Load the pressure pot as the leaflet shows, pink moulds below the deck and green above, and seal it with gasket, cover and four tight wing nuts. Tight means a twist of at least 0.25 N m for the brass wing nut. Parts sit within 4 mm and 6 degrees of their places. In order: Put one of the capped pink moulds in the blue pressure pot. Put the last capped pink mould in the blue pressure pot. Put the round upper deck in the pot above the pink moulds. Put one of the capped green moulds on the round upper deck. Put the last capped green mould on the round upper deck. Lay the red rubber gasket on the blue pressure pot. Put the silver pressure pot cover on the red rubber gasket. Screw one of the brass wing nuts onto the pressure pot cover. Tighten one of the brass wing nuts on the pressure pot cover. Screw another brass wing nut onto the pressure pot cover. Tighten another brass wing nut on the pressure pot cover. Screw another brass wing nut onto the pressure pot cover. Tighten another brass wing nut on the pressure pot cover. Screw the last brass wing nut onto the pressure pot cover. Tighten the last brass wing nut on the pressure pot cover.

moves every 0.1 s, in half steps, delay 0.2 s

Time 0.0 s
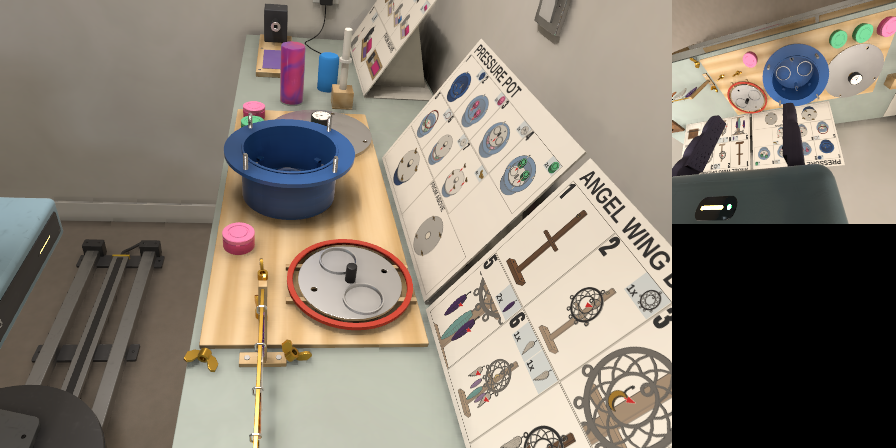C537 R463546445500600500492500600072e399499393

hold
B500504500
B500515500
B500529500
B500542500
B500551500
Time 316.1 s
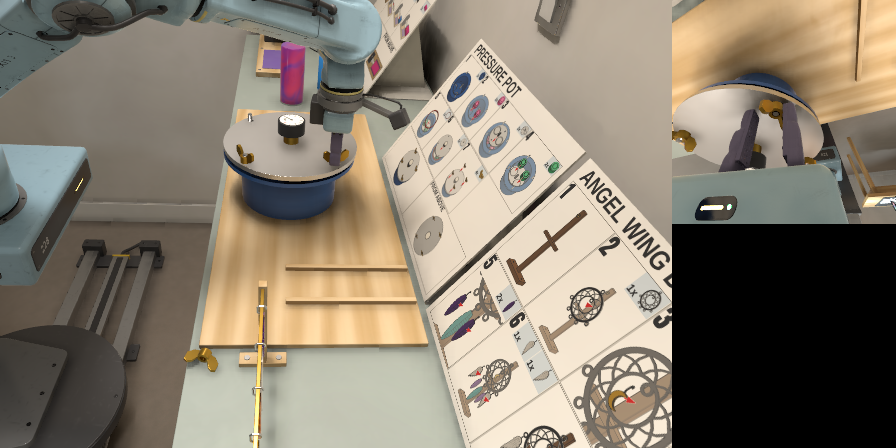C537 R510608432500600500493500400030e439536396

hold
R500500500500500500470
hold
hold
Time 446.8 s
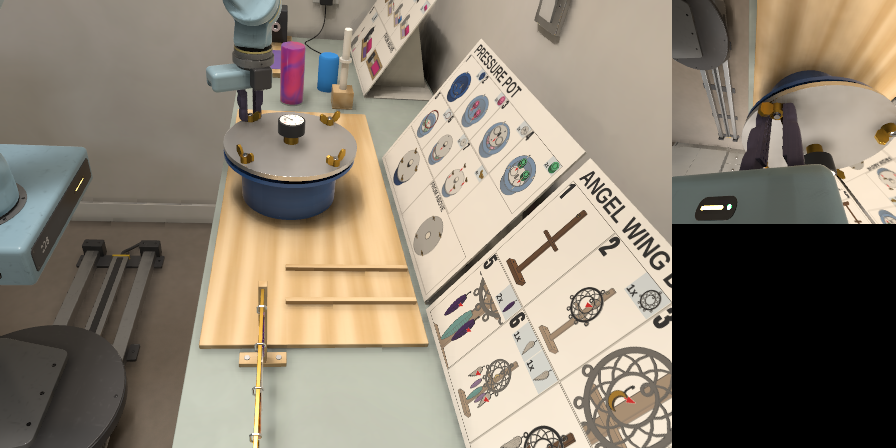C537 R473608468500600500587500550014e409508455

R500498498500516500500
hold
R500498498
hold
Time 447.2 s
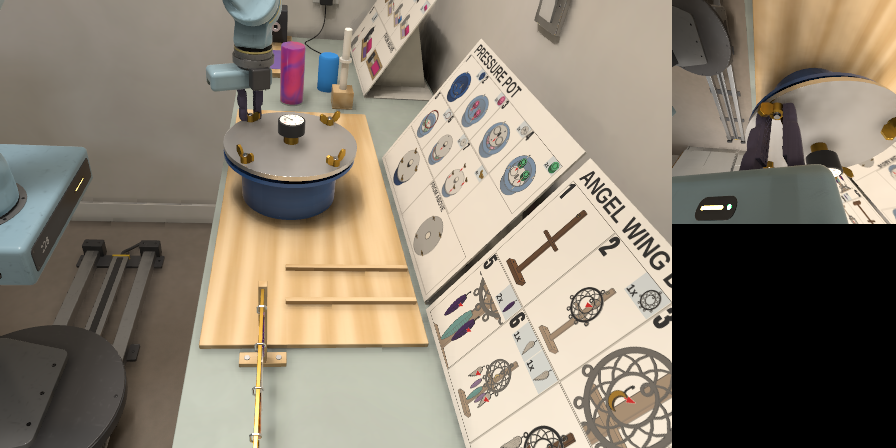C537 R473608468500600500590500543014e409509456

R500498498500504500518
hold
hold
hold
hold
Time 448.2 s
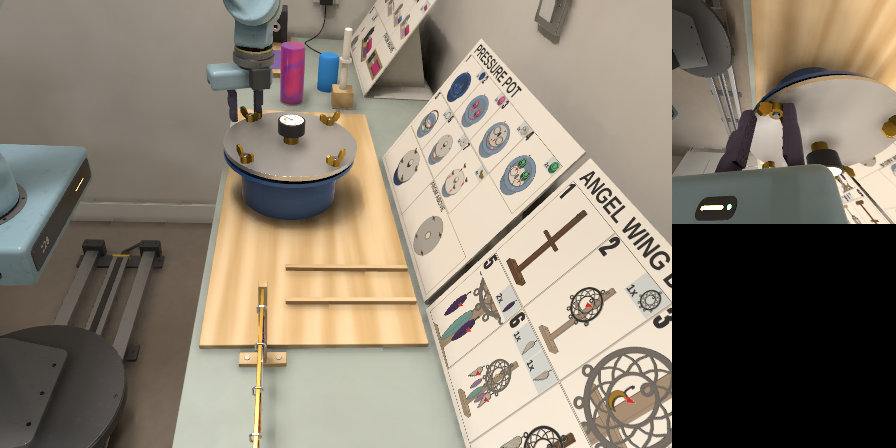C537 R474608468501600501591499542033e409508455

R496446504500488500500
R493438505500488500500
R483432510500488500500
R474428513500486500500
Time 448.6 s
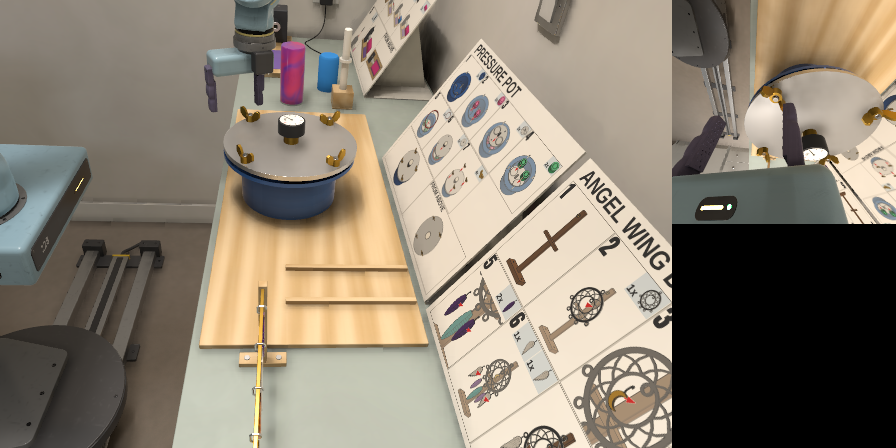C537 R474602468501600500587499549072e405506453

R468424514500484500500
R468424514500484500500
R466424514500484502500
R464430512500484502500
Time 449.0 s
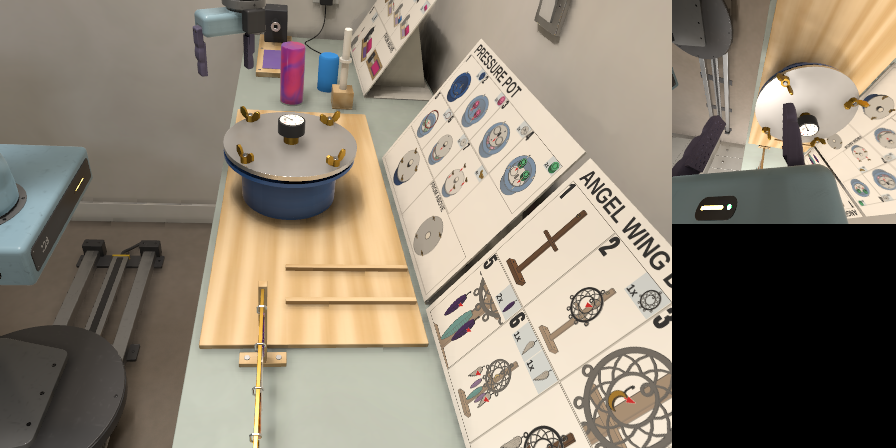C537 R469584471501600500581499559072e397501449

R471442511500486500500
R479456508500490500500
R491478505
R498494502
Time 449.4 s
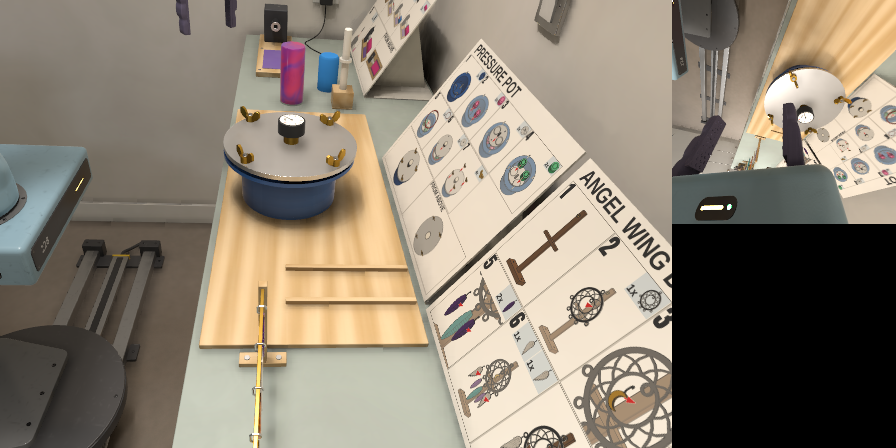C537 R462570473500600500574500567072e388497444

R500500500
R500500500
hold
hold
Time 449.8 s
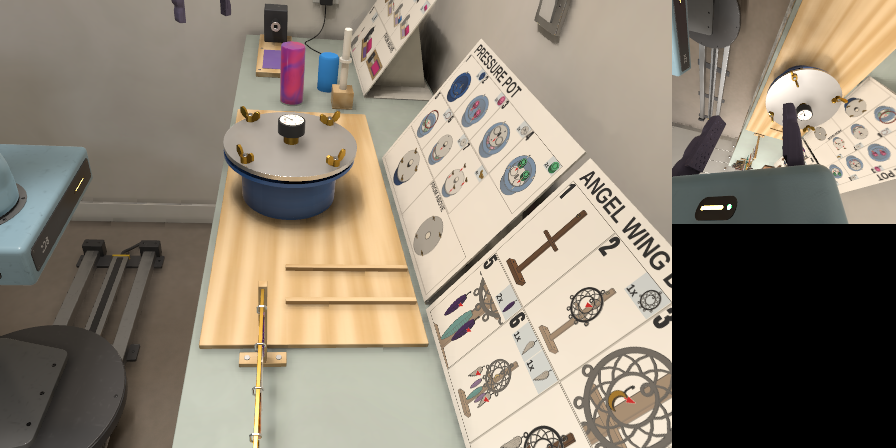C537 R460566474500600500572500570072e387497444

hold
hold
hold
hold
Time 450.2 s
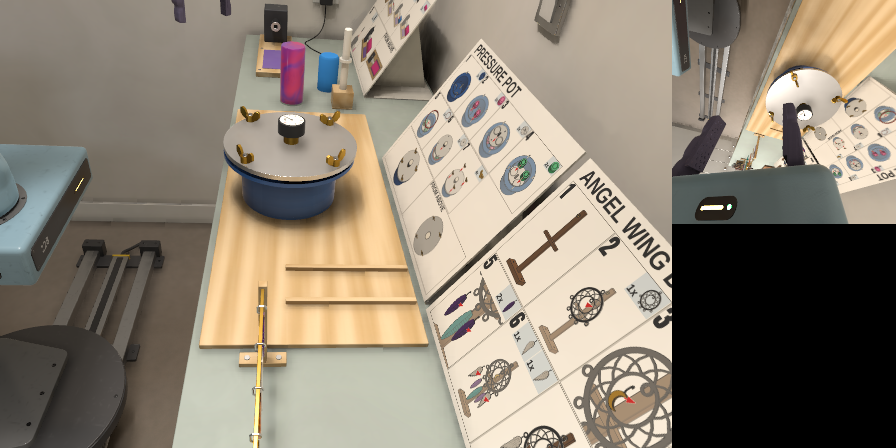C537 R460566474500600500572500570072e387497444

hold
hold
hold
hold
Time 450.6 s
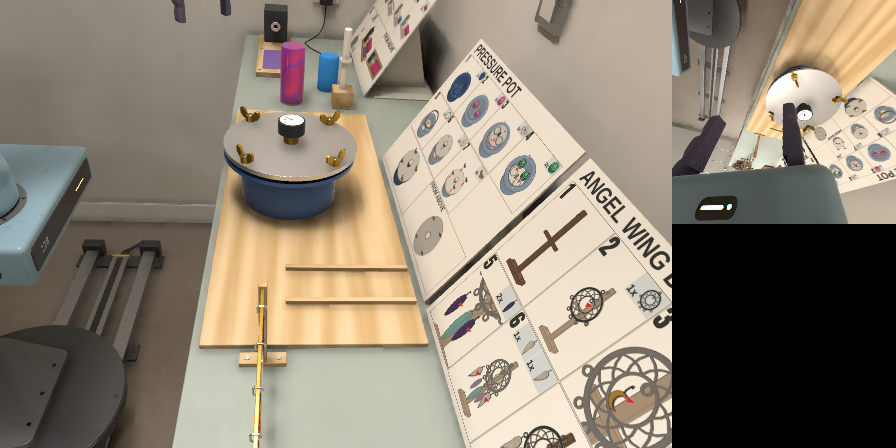C537 R460566474500600500572500570072e387497444

done
